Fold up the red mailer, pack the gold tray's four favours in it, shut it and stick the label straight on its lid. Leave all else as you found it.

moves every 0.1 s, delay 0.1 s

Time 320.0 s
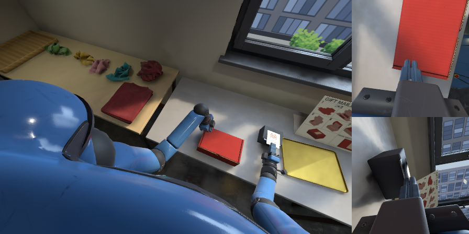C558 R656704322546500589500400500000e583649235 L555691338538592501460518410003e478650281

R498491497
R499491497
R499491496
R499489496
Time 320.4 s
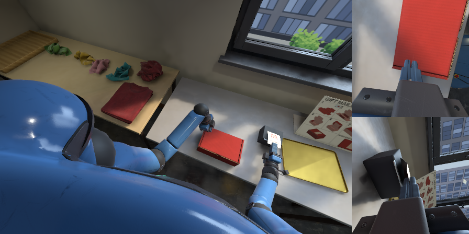C558 R656699320546500589500400500000e577651230 L555691338538592501460518410003e479650281

R498490496
R498490497
R497491496
R498491496
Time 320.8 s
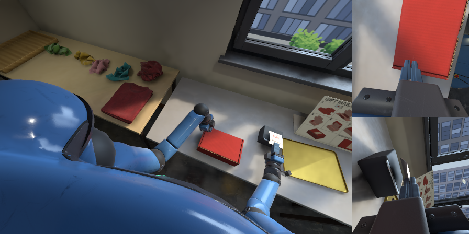C558 R655696319546500589500400500000e574652227 L555691338538592501460518410003e479650281

R499493496
R499493497
hold
hold
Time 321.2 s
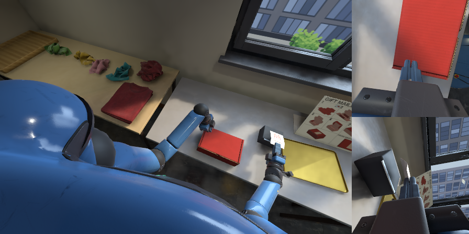C558 R654693317546500589500400500000e570653225 L555691338538592501460518410003e479650281

hold
R495499497
R489498494
R486497492
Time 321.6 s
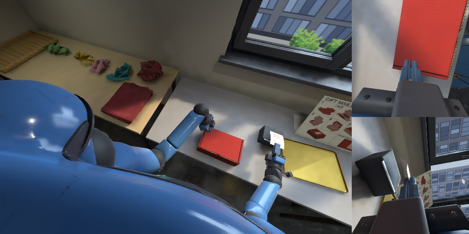C558 R653693316546500589501400500000e569654224 L555691338538592501460518410003e478650281

R485497492
R485498491
R485498491
R485498492
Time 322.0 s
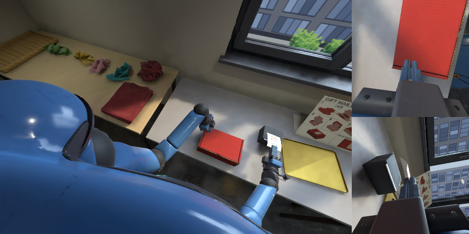C558 R646692312546500589500400500000e561655218 L555691338538592501460518410003e479650281

R484498492
R483498492500499500500
R482498493
R481499493
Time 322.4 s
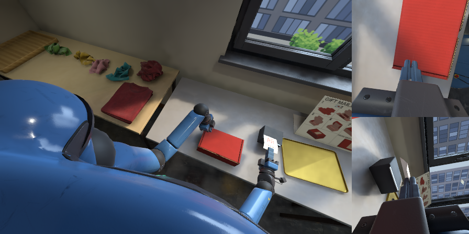C558 R639691309545501589501400501000e556655214 L555691338538592501460518410003e479650281

R481500493
R481500494
R480499495
R479499494501499500500
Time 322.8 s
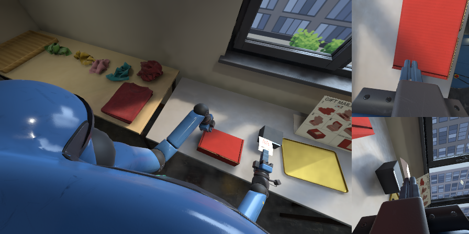C558 R629691306545501589501400501000e548654208 L555691338538592501460518410003e479650281

R478500493
R478500492500499499500
R478500493
R478500493500499500500
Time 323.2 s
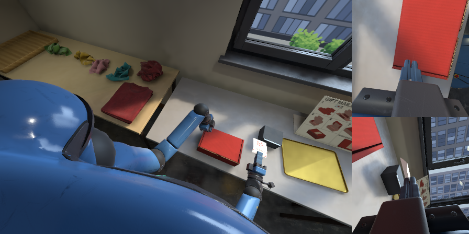C558 R621691303544500590500400500000e544653203 L555691338538592501460518410003e479650281

R478500493
R478500493
R477500494
R477500496501499500500
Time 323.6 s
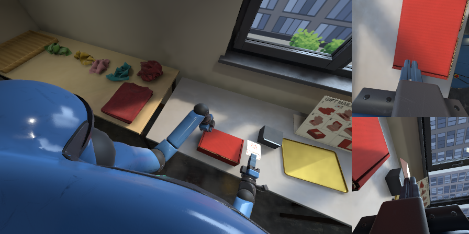C558 R611691300543500590500400500000e539651196 L555691338538592501460518410003e479650281

R478499497
R479499499
R480500502500499500500
R481500504
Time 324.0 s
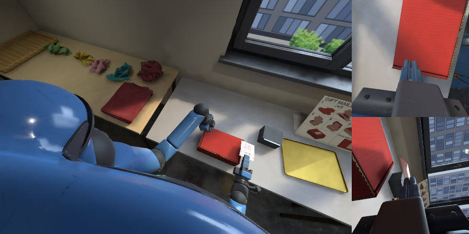C558 R601691299543500590500400500000e539649189 L555691339538592501460518410003e479650281

R481500506
R481500507
R482501508499499500500
R483501509
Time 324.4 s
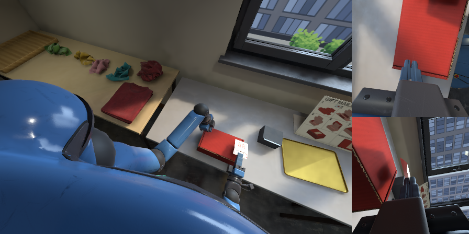C558 R593691302542500591500400500000e545649184 L555691338538592501460518410003e479650281

R483501509499500500500
R483502509499500501500
R483502509499500501500
R484502509498500500500
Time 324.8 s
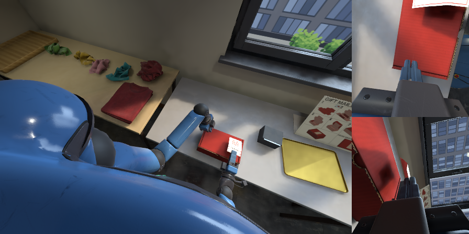C558 R585692306542502591501400501000e554650184 L555691338538592501460518410003e479650281

R486503509
R487503509499500501500
R486502509499500501500
R486502509499500501500
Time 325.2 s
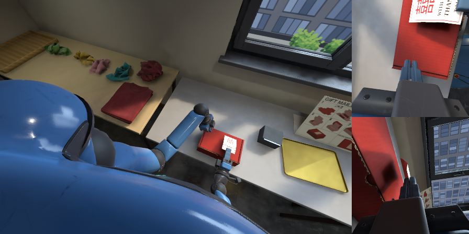C558 R578693310542504591502400504000e559651188 L555691338538592501460518410003e479650281

R488502508499500501500
R493501505499500500500
hold
hold
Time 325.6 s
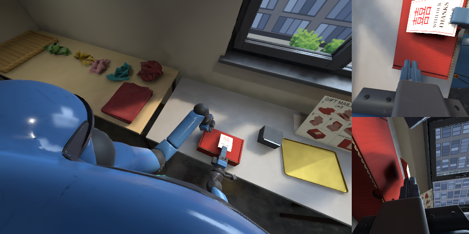C558 R575694312542506591502400505000e561651190 L555691338538592501460518410003e479650281

R500501500 L506500499500500501500
R500503500 L513500498499500502500
R500504500499500501500 L517500498499500502500
R501504500 L518500497499500503500
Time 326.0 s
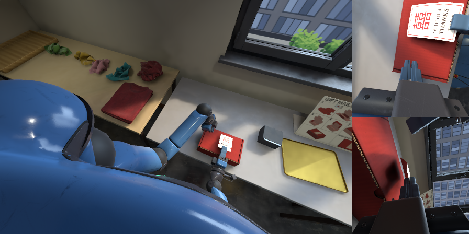C558 R575695312542506591503400506000e561651191 L560691338536593500459516410003e482649283

R501504500499500501500 L518500496499500503500
R500504500498500501500 L518500496499500503500
R500504499497499501500 L517501496499500503500
R500504498497499501500 L517501495499500504500
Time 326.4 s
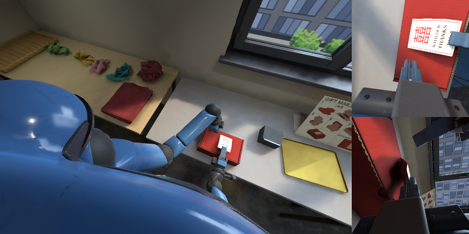C558 R575697312541510591504400509000e560651190 L568691336531595499459512410003e489646286

R499505498497500501500 L518501494499500504500
R498505498497500501500 L518501493499500504500
R499504498497500502500 L517502492499500504500
R500503499496500502500 L516502493499500504500
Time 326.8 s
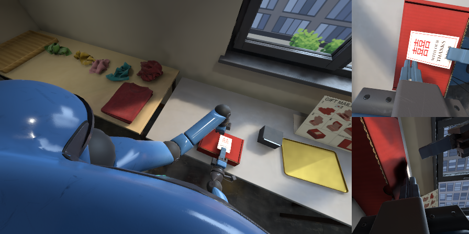C558 R575699311541514590506401513000e560651190 L575692334526597497458509410003e495643288

R500503500496500502500 L515504493499500504500
R499503500497500502500 L513506492499499504500
R499503500497500501500 L512509492498500504500
R500502500497500501500 L511510493498500503500
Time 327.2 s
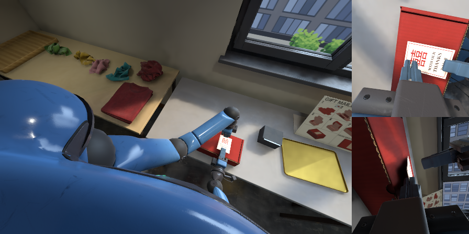C558 R575700311541520589509402518000e560651189 L581695330519598496458504409003e502639289

R500501500498500501500 L510511493499500503500
L508510494500500503500
L504505496500499502500
hold
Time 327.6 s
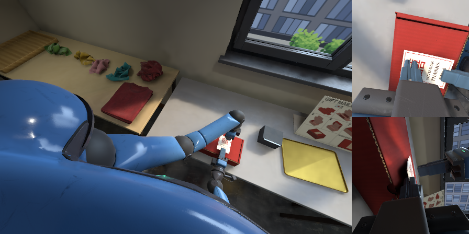C558 R574701311540522589510403520000e560651189 L585699328515599494458501409003e508635290

R500500500
hold
hold
hold
L500501500
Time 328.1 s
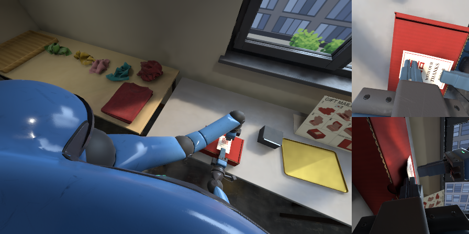C558 R575701311540522589510403520000e560651189 L585699328514599494459501409003e509634290

L500503500
L500504500
L500504500
L500504500
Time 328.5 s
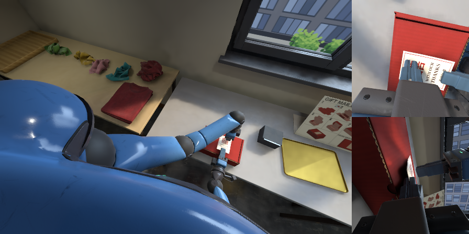C558 R575701311540522589510403520000e560651189 L585701328515599494459501409003e509634290

L500504500
L500503500
L500504500
L500504500
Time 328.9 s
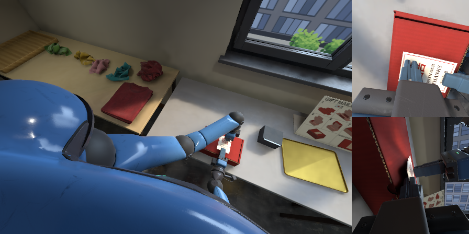C558 R575701311540522589510403520000e560651189 L585702328515599494459501409003e509634290

L500504500
L500503500
L500503500
hold
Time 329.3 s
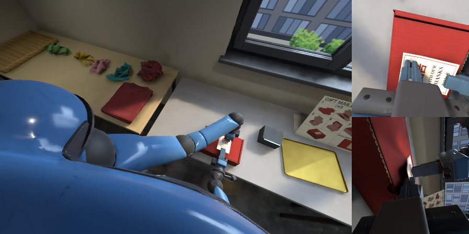C558 R575701311540522589510403520000e560651189 L586704328515599494459501409003e509634291

hold
hold
L500503500
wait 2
R500500500500500500514
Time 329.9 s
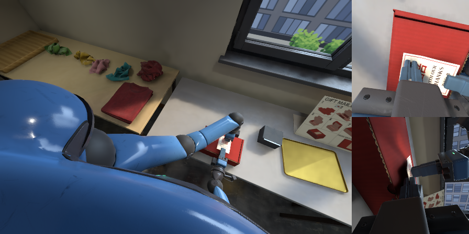C558 R575701312541522589509403520000e561651189 L586704328514599494459501409003e510633291

R500500500500500500508
hold
hold
hold
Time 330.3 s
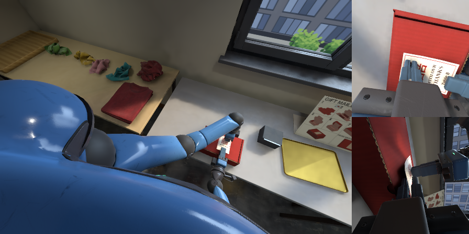C558 R575701312541522589509403520007e561651189 L586704328514599494459501409003e510633291

hold
hold
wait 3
R501500500
R502500500
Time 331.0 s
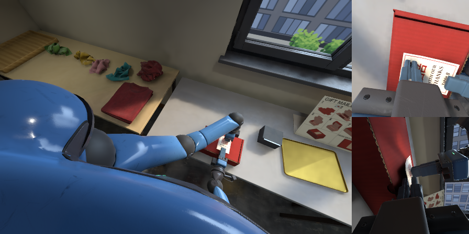C558 R575701312541522589509403520007e561651189 L586704328514599494459501409003e510633291

hold
hold
R498499497
R496497493
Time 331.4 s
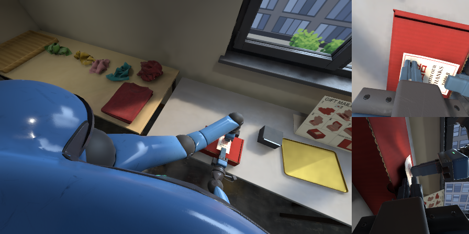C558 R575701311541522589509402520007e560651189 L586704328514599494459501409003e510633291

R496496490
R496495488
R496494490
R498494492500500500505
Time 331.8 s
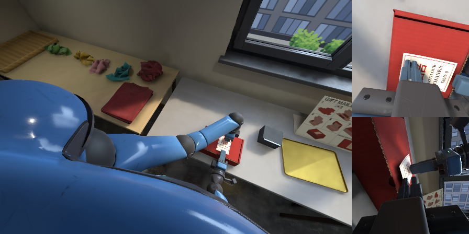C558 R573699307541522589509403520007e563650185 L586704328514599494459501409003e510633291

R503493495501500500500
R508493496503500499509
R512493495505500498500
R514493493506499497509
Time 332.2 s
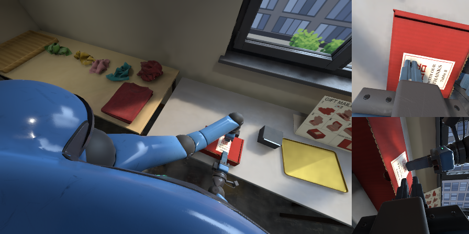C558 R576695304541518589508402516016e562648181 L586704328514599494459501409003e510633291

R515494492506499497500
R516495493505500498505
R515495494504501498500
R513495495503501498505
